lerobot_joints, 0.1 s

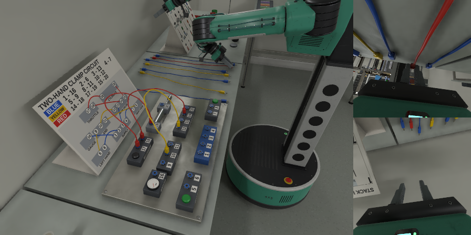R joints 95 25 -101 88 40 -62 -99, 803 -90 260, 81 1 -59, -1 100 0, 40. L joints 79 4 -116 81 134 -79 64, 366 -63 26, -79 0 -62, 0 -100 0, 12. Torso joints 656. Base. Camera 291 1210 684, 23 -73 -65, -96 -29 -1
{"right_j1.pos": 94.8, "right_j2.pos": 25.4, "right_j3.pos": -101.3, "right_j4.pos": 88.0, "right_j5.pos": 40.5, "right_j6.pos": -61.5, "right_j7.pos": -99.4, "right_grip.pos": 36, "left_j1.pos": 78.9, "left_j2.pos": 3.8, "left_j3.pos": -115.8, "left_j4.pos": 81.4, "left_j5.pos": 134.2, "left_j6.pos": -79.0, "left_j7.pos": 63.5, "left_grip.pos": 11, "t1.pos": 656.3, "forward.pos": 0.0, "left.pos": 0.0, "turn_left.pos": 0.0}

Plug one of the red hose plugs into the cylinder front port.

{"right_j1.pos": 94.9, "right_j2.pos": 25.4, "right_j3.pos": -101.3, "right_j4.pos": 88.1, "right_j5.pos": 40.6, "right_j6.pos": -61.6, "right_j7.pos": -99.5, "right_grip.pos": 36, "left_j1.pos": 83.1, "left_j2.pos": 5.4, "left_j3.pos": -115.7, "left_j4.pos": 88.5, "left_j5.pos": 131.6, "left_j6.pos": -74.8, "left_j7.pos": 67.4, "left_grip.pos": 0, "t1.pos": 655.1, "forward.pos": 0.0, "left.pos": -0.1, "turn_left.pos": 0.0}
